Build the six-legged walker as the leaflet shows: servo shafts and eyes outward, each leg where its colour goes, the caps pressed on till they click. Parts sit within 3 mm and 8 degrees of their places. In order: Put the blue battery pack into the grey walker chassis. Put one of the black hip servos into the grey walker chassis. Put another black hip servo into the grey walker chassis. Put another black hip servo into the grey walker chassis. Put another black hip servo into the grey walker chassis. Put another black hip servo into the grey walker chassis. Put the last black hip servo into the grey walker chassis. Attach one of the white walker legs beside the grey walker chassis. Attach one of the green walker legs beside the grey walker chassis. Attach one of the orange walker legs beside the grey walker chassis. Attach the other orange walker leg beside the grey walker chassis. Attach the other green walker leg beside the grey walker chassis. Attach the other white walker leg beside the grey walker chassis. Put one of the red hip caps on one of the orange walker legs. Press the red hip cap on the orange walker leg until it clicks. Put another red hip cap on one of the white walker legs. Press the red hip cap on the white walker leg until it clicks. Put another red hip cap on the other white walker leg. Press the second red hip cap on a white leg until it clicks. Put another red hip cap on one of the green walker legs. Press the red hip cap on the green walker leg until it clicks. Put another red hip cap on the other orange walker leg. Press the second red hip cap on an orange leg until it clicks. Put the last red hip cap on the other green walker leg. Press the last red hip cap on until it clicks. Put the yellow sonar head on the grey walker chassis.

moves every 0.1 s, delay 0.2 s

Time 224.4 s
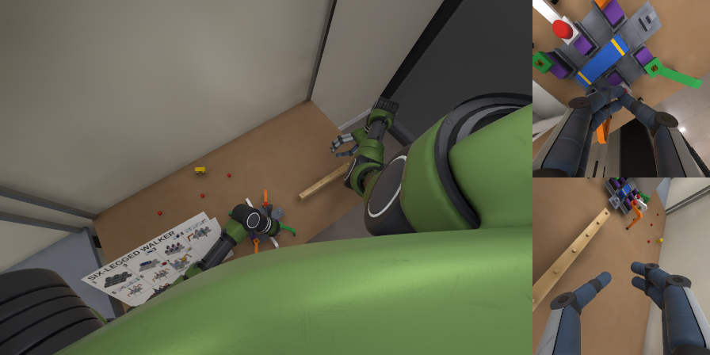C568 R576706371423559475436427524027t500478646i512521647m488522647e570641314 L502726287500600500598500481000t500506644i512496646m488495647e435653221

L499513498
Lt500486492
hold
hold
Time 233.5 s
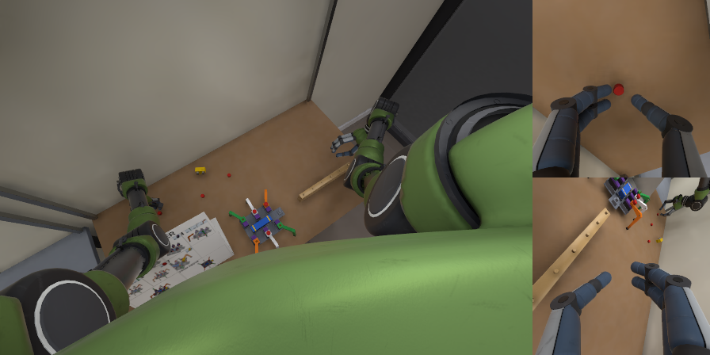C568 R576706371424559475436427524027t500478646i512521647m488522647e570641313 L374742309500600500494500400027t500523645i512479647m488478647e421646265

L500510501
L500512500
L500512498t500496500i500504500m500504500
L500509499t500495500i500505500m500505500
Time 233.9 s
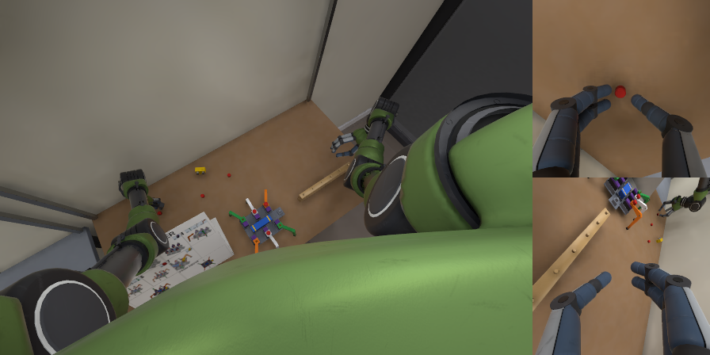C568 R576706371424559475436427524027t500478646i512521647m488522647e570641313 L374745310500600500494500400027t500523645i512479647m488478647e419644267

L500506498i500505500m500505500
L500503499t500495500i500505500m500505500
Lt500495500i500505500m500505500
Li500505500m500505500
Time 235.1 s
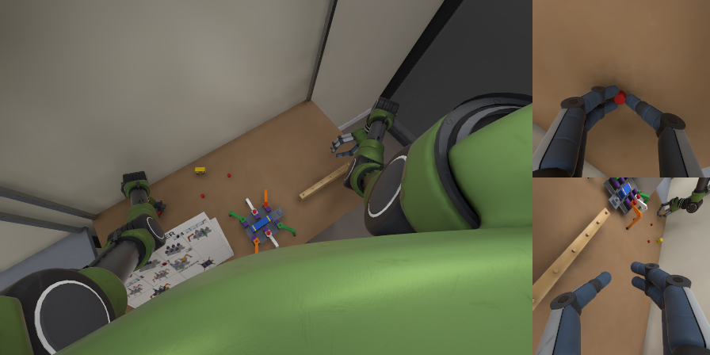C568 R576706371424559475436427524027t500478646i512521647m488522647e571641313 L374745310500600500494500400008t500513645i512488647m488488646e419644268

L508471503503494501500
L522468507507491502500
R500499499 L537468511510489502500
L556473516513488503500
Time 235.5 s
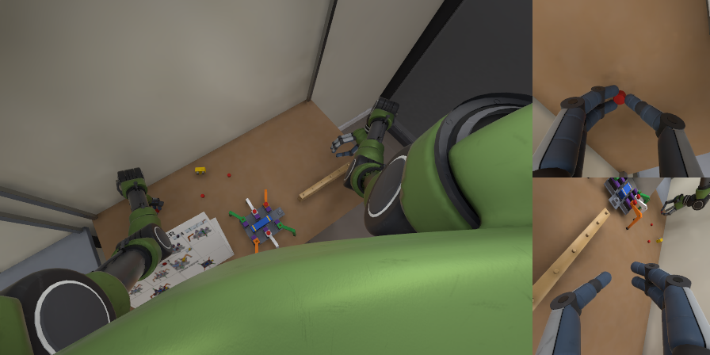C568 R576706371424559475436427524027t500478646i512521647m488522647e571641313 L377737311498600504500504400008t500513645i512488647m488488647e425648261

L569481519514488503500
L578488519513488503500
L580492519511487502500
L581494517509487501500
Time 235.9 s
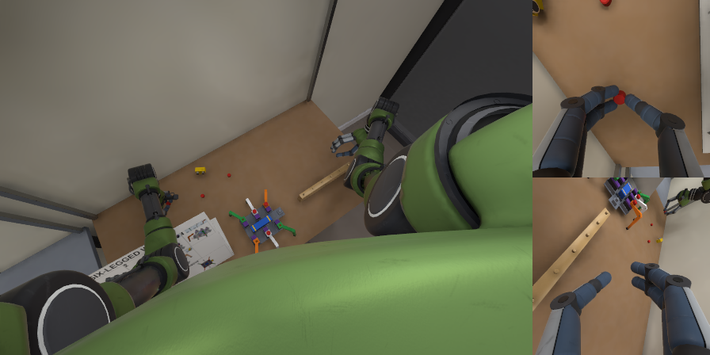C568 R576706371423559475436427524027t500478646i512521647m488522647e570641314 L401729319491598520515521403008t500513645i512488647m488488647e437653249

L581494516507488500500
L582494511504488499500
L583492506503489498500
L582490497502491498500
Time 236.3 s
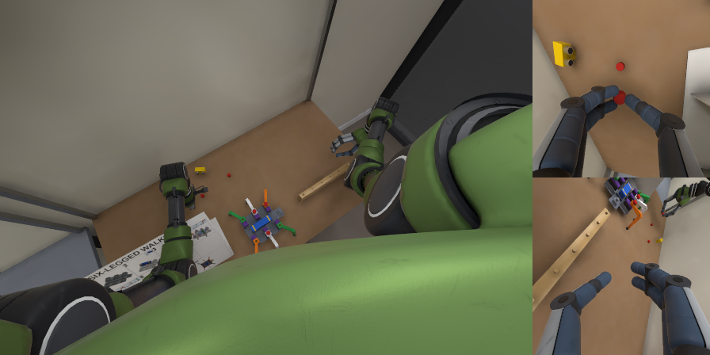C568 R576706371424559475436427524027t500478646i512521647m488522647e570641314 L429726325486596525529528408008t500513645i512488647m488488647e443654243

L581487488502493497500
L579485480501495495500
L577484473500496494500
L575483469498498493500
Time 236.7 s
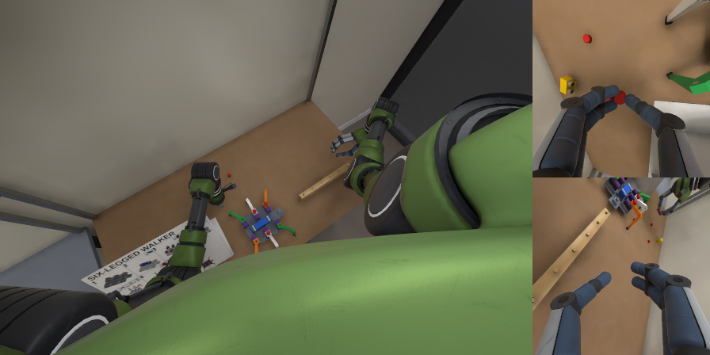C568 R576706371423559475436427524027t500478646i512521647m488522647e570641313 L453723323485596526536529412008t500513645i512488647m488488647e445654239

L574483466497499493500
L573484465495500493500
L573486464493501493500
L573489463490502494500
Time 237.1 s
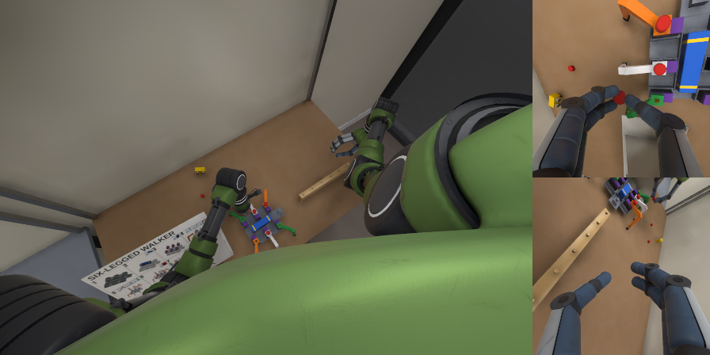C568 R576706371423559475436427524027t500478646i512521647m488522647e570641314 L479717313491597523540525412008t500513645i512488647m488488647e445655235

L572492463488503495500
L565502466487504496500
L554512471488503496500
L537521478490502497500
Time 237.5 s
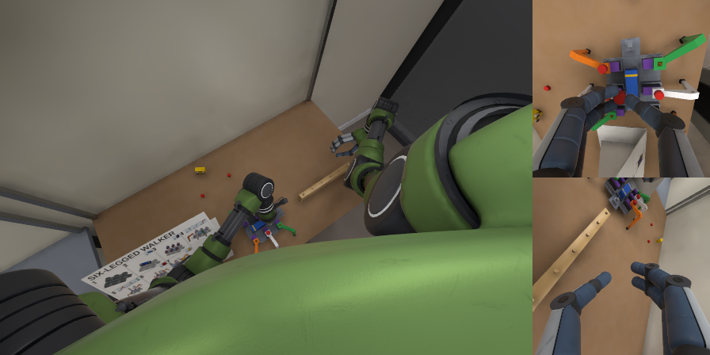C568 R576706371424559475436427524027t500478646i512521647m488522647e570641314 L504714301497599511538512408008t500513645i512488647m488488647e449654240

L522525486492501498500
L510524492
L504520496
L501514498t500493498i500507497m500507497
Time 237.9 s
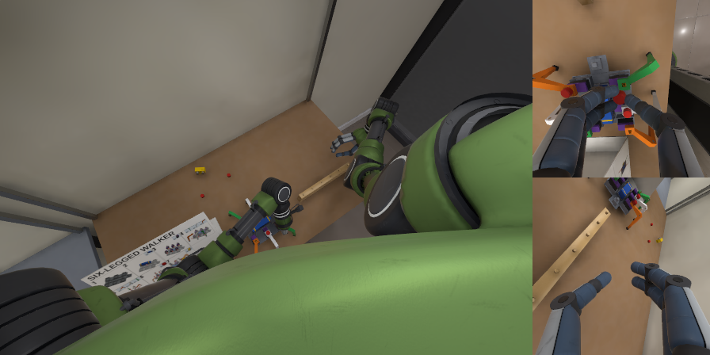C568 R576706371424559475436427524027t500478646i512521647m488522647e570641314 L514722295499600501536502407008t500513645i512488647m488488647e453653245

L500510498
hold
L499503499
hold
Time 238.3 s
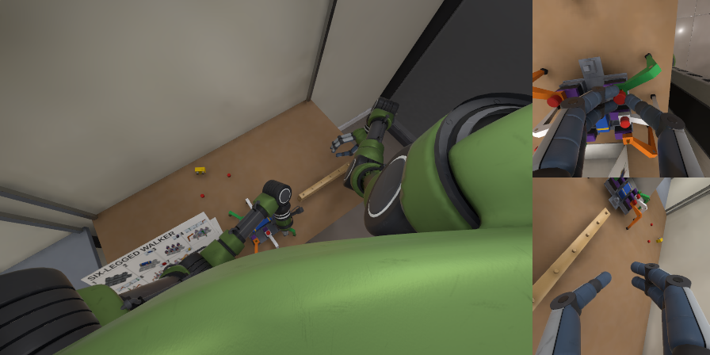C568 R576706371423559475436427524027t500478646i512521647m488522647e570641314 L515726295500600501536501407008t500514645i512489646m488489646e454653246

hold
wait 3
L500501498
L500502498499500500500
L499504498
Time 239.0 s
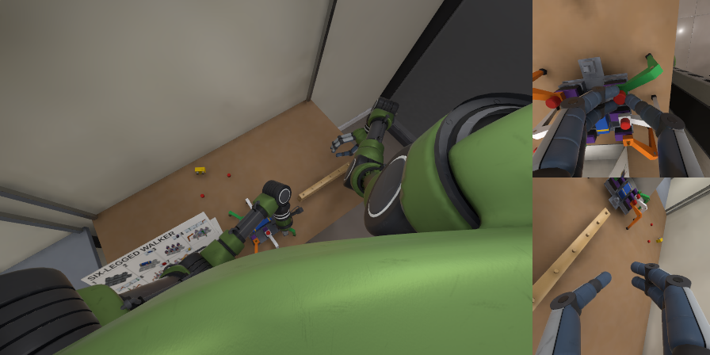C568 R576706371423559475436427524027t500478646i512521647m488522647e570641314 L515727295500600501536501407008t500514645i512489646m488489646e454653246

L499504498
L499504498
L500503499
L500502499
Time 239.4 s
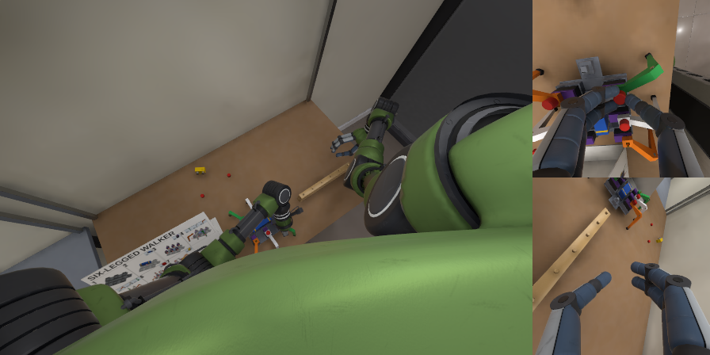C568 R576706371423559475436427524027t500478646i512521647m488522647e570641314 L515728295500600500536500407008t500514645i512489646m488489646e454653246

hold
hold
L499500499
hold
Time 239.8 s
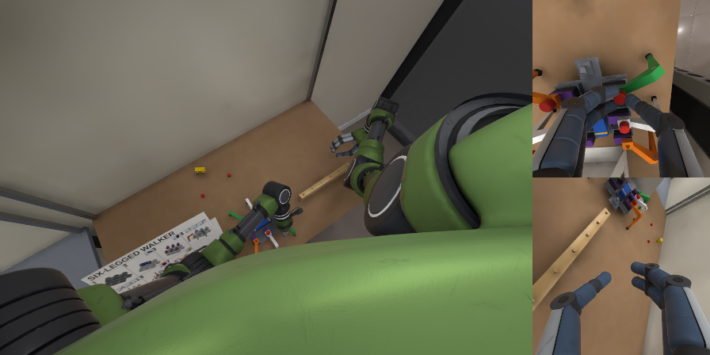C568 R576706371423559475436427524027t500478646i512521647m488522647e570641314 L515729295500600500536500407008t500514645i512489646m488489646e455653246

Lt500494498i500505498m500505498
Lt500498499i500502499m500502499
Lt500501500i500499500m500499500
Lt500502500i500498500m500498500
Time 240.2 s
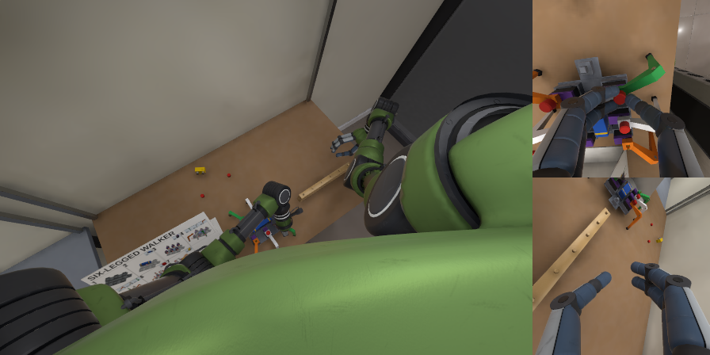C568 R576706371423559475436427524027t500478646i512521647m488522647e570641314 L515729295500600500536500407008t500514645i512488646m488488646e455653246

Lt500503500i500497500m500497500
Lt500504500i500496500m500496500
Lt500505500i500494500m500494500
Lt500503500m500496500
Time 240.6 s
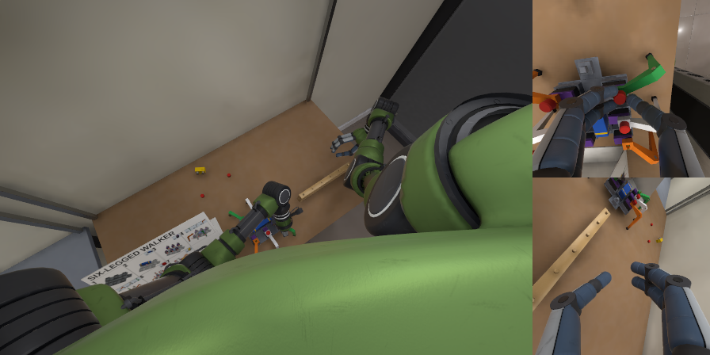C568 R576706371423559475436427524027t500478646i512521647m488522647e570641314 L515729295500600500536500407013t500517645i512486646m488486646e455653246

Li500497500
Lm500499500
hold
L500496499
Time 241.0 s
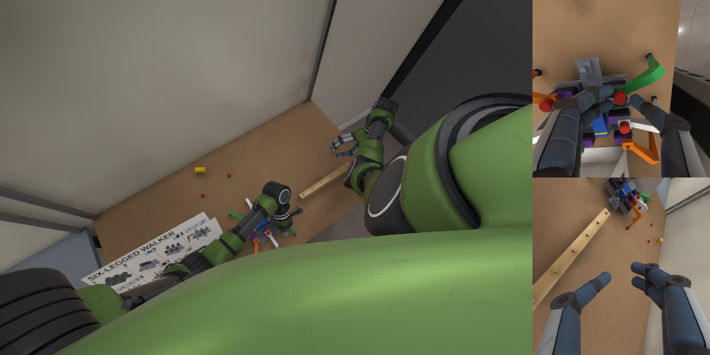C568 R576706371423559475436427524027t500478646i512521647m488522647e570641314 L515729295500600500536500407022t500520645i512481646m488481646e455653246

L499493499
L498491501
L497491503501500499500t500496500i500504500m500504500
L498492503t500495500i500505500m500505500
L499493501t500495500
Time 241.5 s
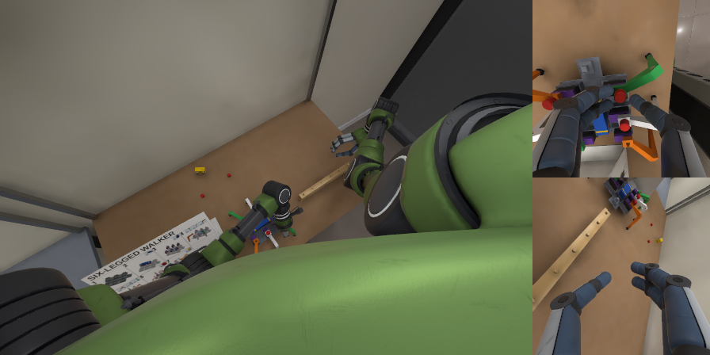C568 R576706371423559475436427524027t500478646i512521647m488522647e570641314 L514726295500600500536500407021t500520645i512482646m488482646e454653246

Lt500495500i500505500m500505500
Lt500495500i500505500m500505500
Lt500495500i500505500m500505500
L499501499t500495500i500505500m500505500
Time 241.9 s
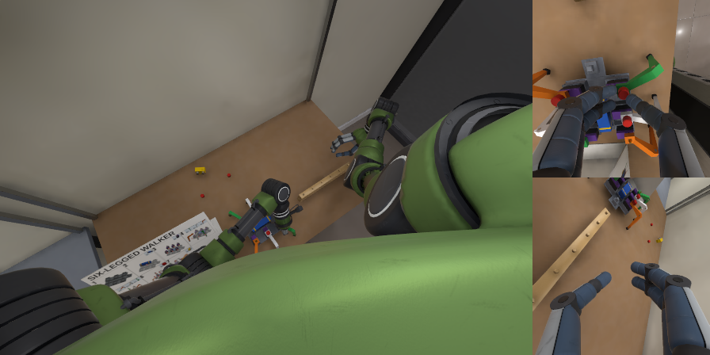C568 R576706371423559475436427524027t500478646i512521647m488522647e570641314 L514725296501600501536500407008t500513645i512488647m488488647e454653246

Lt500495500i500505500m500505500
L499502499t500495500i500505500m500505500
L499503499t500498499i500502499m500502499
L499505499t500492496i500507497m500507497
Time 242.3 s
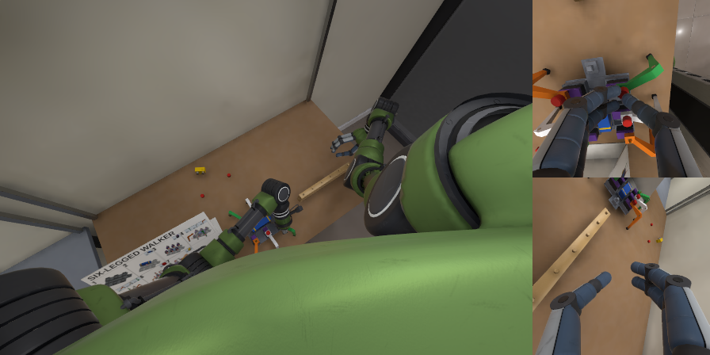C568 R576706371423559475436427524027t500478646i512521647m488522647e570641314 L514725296500600501536500407000t500507645i512493647m488493647e454653246

L500507499t500485492i500512494m500512494
L500509499t500481490i500515493m500515493
L499510499t500483491
L499512498
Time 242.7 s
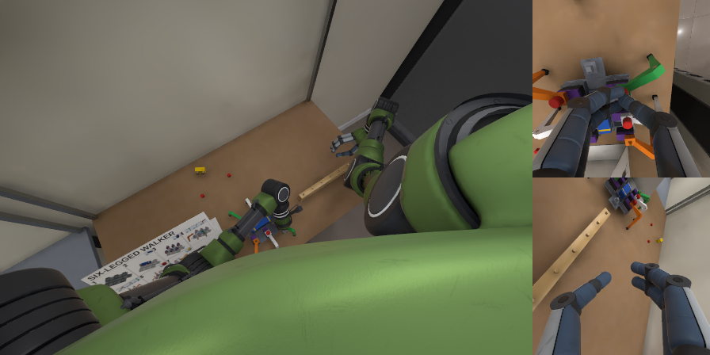C568 R576706371423559475436427524027t500478646i512521647m488522647e570641314 L514727296501600501536500407000t500502643i512497645m488497645e454653246

L499511498
hold
L499511498
hold
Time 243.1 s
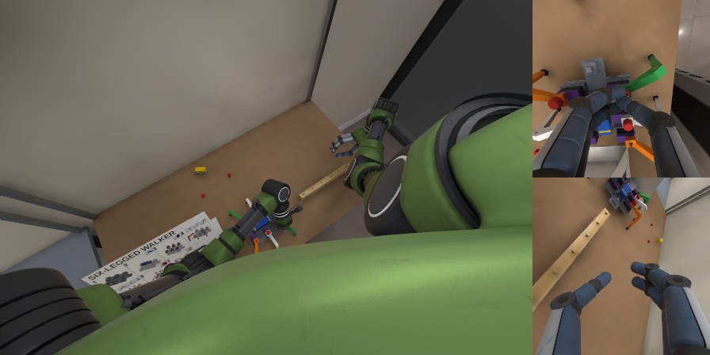C568 R576706371424559475436427524027t500478646i512521647m488522647e570641314 L515727297501600501536501407000t500501642i512498644m488497644e455653247

hold
L499507498t500489494i500510496m500510496
L499502498t500491496i500508497m500509497
L499498498t500497498i500503499m500503499
L499496498t500509502i500492501m500492501
L499495497t500518503i500485501m500485501
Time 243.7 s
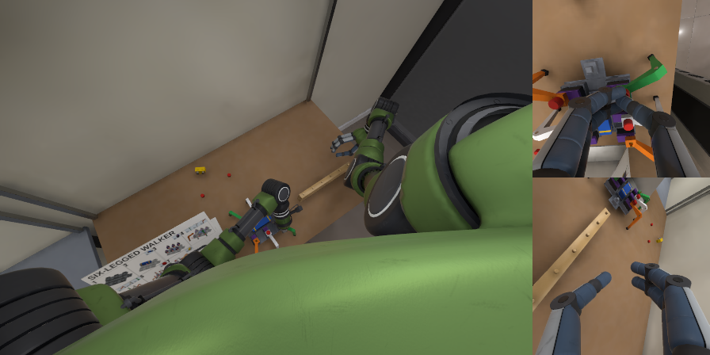C568 R576706371423559475436427524027t500478646i512521647m488522647e570641314 L514727297500600501536501407000t500501642i512497645m488497645e455653246

Lt500517503i500485502m500485502
L499499498i500489501
L500501498
L501504497m500498500
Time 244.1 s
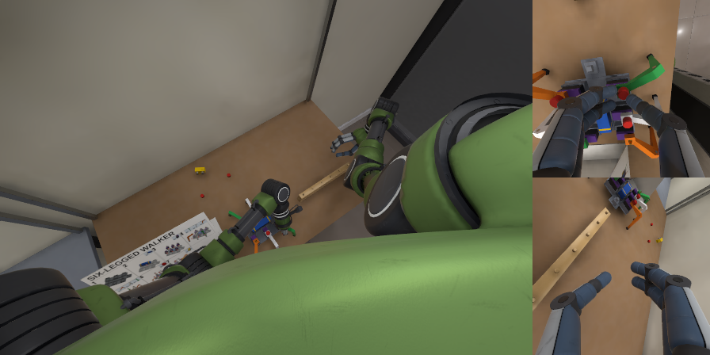C568 R576706371424559475436427524027t500478646i512521647m488522647e570641314 L514726296500600501536500407020t500519646i512482647m488482647e454653246

L501507495
L501508495
L500507496
L500504498
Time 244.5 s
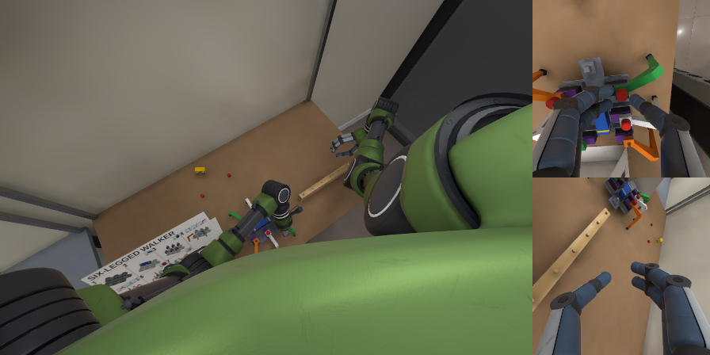C568 R576706371423559475436427524027t500478646i512521647m488522647e570641313 L514728295500600501536500407022t500520646i512481646m488481647e454653246

hold
hold
L499500499t500495500i500504500m500504500
Lt500494500m500505500
Lt500494500i500505500m500505500
